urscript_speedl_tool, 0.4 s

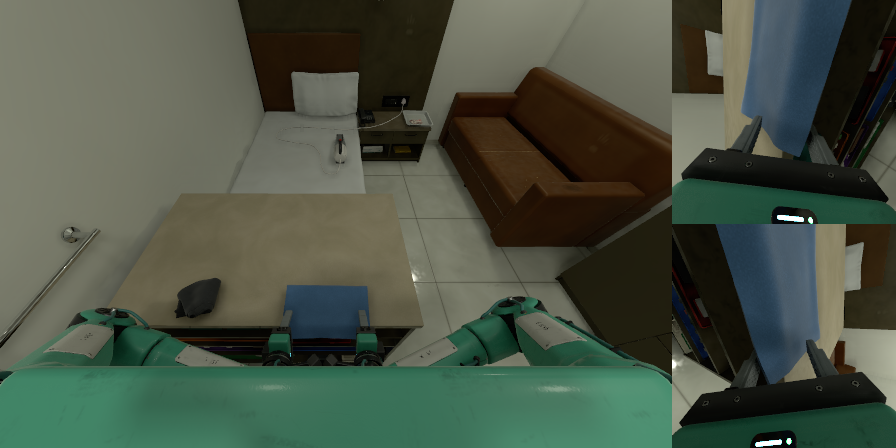R 76 695 195, 0 56 83, 0 -83 56, 64. L -137 697 195, 0 56 83, 0 83 -56, 64. Base. Head 0 50. Camera 1504, 0 77 64, 100 0 0

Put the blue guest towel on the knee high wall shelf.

speedl(in_tool([-0.002, 0.005, -0.014, -0.02, 0.00, 0.00]), a=5) # right
rq_move(134) # right
speedl(in_tool([-0.002, -0.005, -0.015, -0.01, 0.00, 0.00]), a=5) # left
rq_move(135) # left
set_base([0.000, 0.000, 0.000])
set_head([0.00, 0.00])
